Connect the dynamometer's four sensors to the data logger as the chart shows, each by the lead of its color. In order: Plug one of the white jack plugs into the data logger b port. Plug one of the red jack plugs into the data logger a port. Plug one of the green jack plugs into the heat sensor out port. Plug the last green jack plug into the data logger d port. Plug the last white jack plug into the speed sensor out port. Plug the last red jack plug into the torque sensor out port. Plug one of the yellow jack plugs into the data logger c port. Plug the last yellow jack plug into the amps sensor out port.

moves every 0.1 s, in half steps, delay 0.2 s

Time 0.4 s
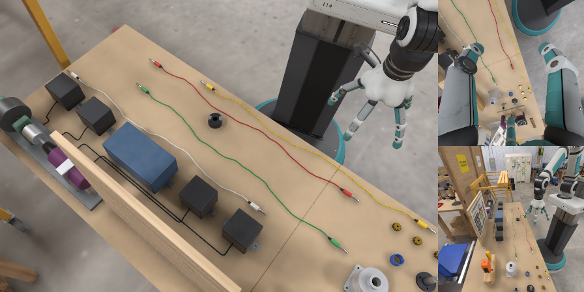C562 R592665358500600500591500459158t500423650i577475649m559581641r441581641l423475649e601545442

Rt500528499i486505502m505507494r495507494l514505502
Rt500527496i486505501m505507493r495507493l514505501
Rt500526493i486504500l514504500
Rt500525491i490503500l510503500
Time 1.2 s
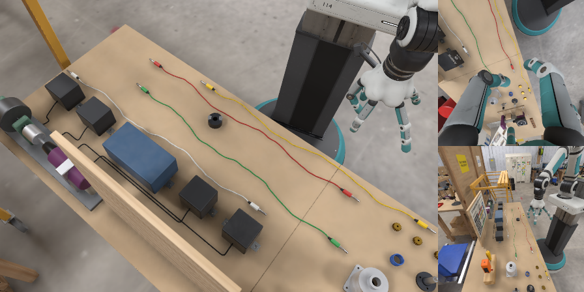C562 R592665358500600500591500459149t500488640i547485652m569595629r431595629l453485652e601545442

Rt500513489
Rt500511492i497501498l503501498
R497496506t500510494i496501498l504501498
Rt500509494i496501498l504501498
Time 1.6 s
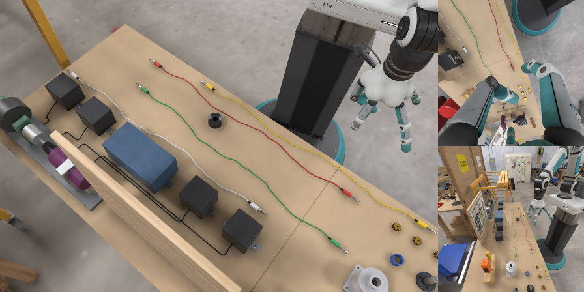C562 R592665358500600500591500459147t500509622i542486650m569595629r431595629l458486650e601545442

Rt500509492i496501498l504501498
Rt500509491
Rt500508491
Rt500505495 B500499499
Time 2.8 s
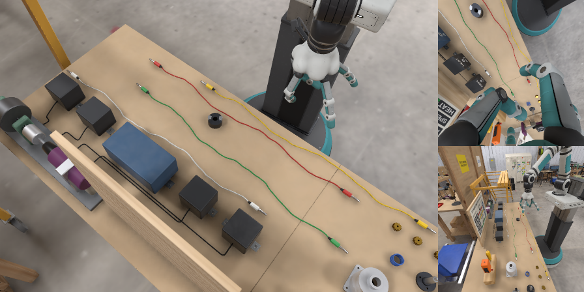C562 R552665377500600500584500445158t500528607i537488647m569595629r431595629l463488647e579545456

B496477476
B499491491
hold
hold
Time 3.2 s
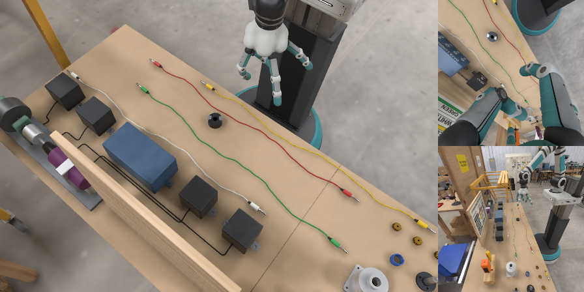C562 R531665391500600500578500438158t500528607i537488647m569595629r431595629l463488647e562545468

hold
hold
hold
R500502504
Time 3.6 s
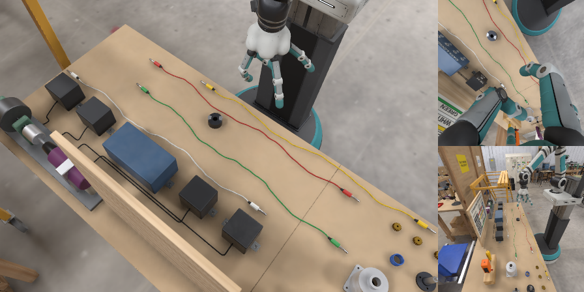C562 R532665389500600500578500438158t500528607i537488647m569595629r431595629l463488647e562545468

R501510503e501512498
R501520503e500524500
R499530502e501534503
R498538503e500540500
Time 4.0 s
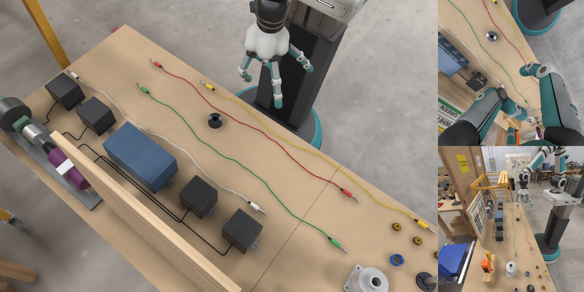C562 R532667390500600500578500438158t500528607i537488647m569595629r431595629l463488647e562546468

R500546504e499544497
R500550504e499544495
R501546503e498542496
R499540502e499540497
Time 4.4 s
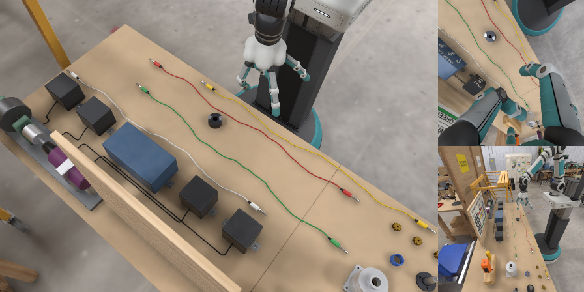C562 R532678390500600500578500438158t500528607i537488647m569595629r431595629l463488647e561556467

R501536503e500540500
R500538504e500540500
R500536504e500540500
R499536502e500540500
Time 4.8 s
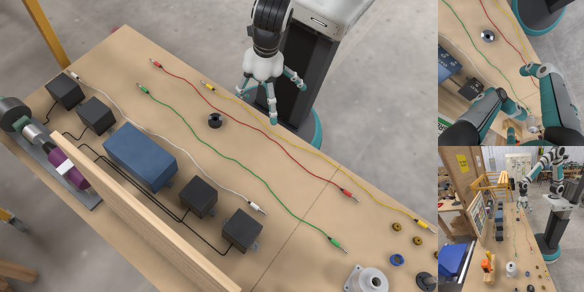C562 R532687390500600500578500438158t500528607i537488647m569595629r431595629l463488647e561565467

R499538502e500542500
R500542504e500542500
R500540504e500542500
R499538502e500542500
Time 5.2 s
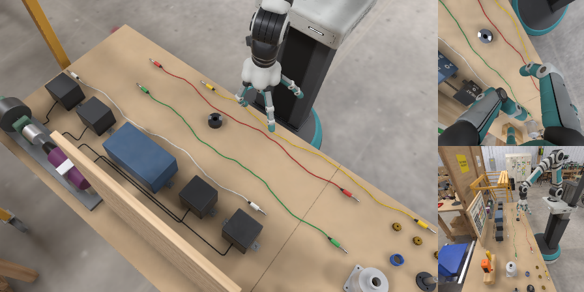C562 R532694390500600500578500438158t500528607i537488647m569595629r431595629l463488647e561572467

R499540502e500542500
R501542503e500542500
R500540504e500542500
R500536504e501542503
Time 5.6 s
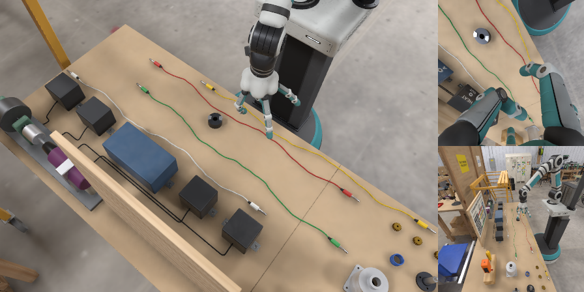C562 R532705390500600500578500438158t500528607i537488647m569595629r431595629l463488647e561583467

R501538503e500542500
R501540503e500542500
R499540502e500542500
R498538503e500542500
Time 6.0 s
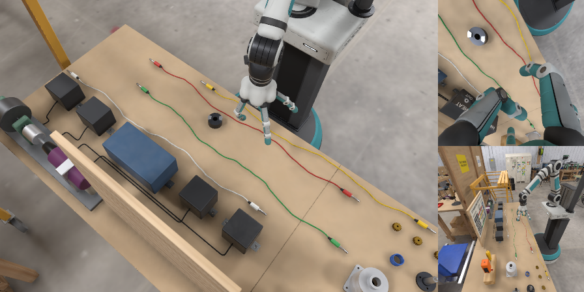C562 R532712390500600500578500438158t500528607i537488647m569595629r431595629l463488647e561590467

R499532502e501540503
R501524503e503534507
R501512503e502522504
hold
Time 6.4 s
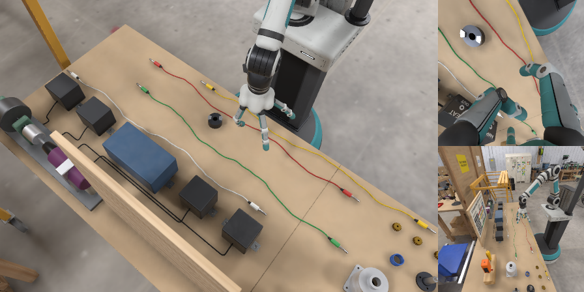C562 R532720389500600500578500438158t500528607i537488647m569595629r431595629l463488647e561599468

hold
hold
hold
hold
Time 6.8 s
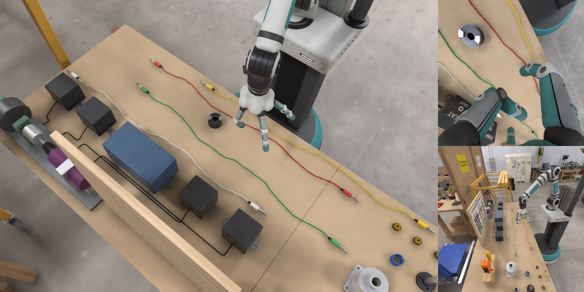C562 R532721389500600500578500438158t500528607i537488647m569595629r431595629l463488647e562601468

Ri495502501l505502501
hold
Ri495502501l505502501
Ri495502501l505502501
Ri494502501l506502501
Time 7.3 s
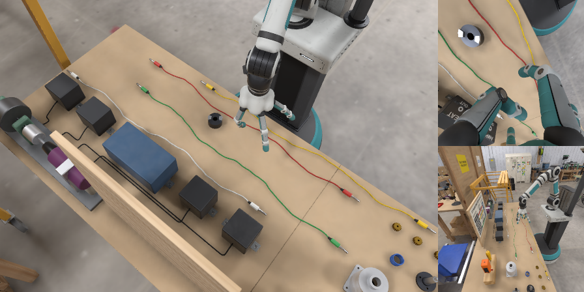C562 R532721390500600500578500438158t500528607i533489648m569595629r431595629l467489648e562601468

Ri494502501l506502501
Ri494502500l506502500
Ri493502499l507502499
Ri492503498l508503498
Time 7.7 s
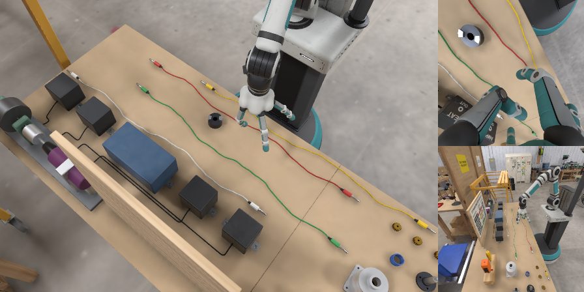C562 R532721390500600500578500438158t500528607i527491649m569595629r431595629l473491649e562601468

Rt500500496i492503498l508503498
Rt500500493i494502498l506502498
Ri496501499l504501499
R498500499
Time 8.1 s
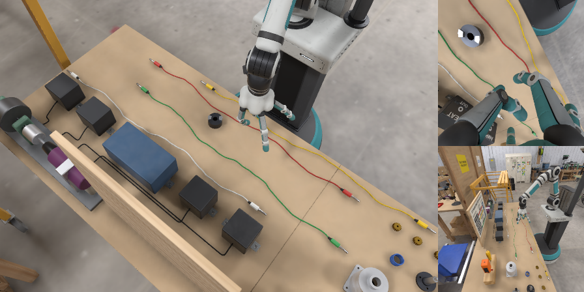C562 R532721390500600500578500438158t500528604i518494647m569595629r431595629l482494647e562601468

R496502479496500495500
R492504455494500491500t500499498
R487508429489500487500
R484510411486500484500
